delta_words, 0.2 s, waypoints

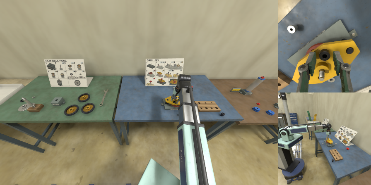R 310 621 518, 0 100 0, -83 0 56, 38. Base. Camera 716, 0 71 70, 100 0 0

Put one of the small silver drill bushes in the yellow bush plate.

R right 1 up 24 near 4 tipaway 0 B500500500
